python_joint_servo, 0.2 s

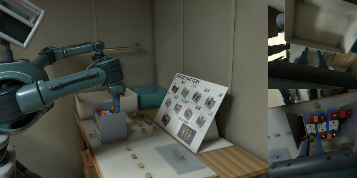R joints 101 -1 -97 76 -77 86 -108, 446 84 930, 0 0 -100, -6 100 0, 20. L joints 121 67 -112 85 102 -98 -74, 461 442 1000, 0 -1 -100, 100 0 0, 28. Torso joints 323. Base. Camera 158 -999 1289, 32 92 -23, 94 -34 -5
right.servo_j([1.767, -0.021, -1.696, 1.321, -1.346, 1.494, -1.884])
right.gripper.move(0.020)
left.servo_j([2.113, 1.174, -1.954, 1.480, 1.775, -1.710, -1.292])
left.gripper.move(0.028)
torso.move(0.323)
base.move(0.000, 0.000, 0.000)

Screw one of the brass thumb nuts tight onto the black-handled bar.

right.servo_j([1.783, -0.021, -1.719, 1.329, -1.327, 1.474, -1.430])
right.gripper.move(0.000)
base.move(0.000, 0.000, 0.001)
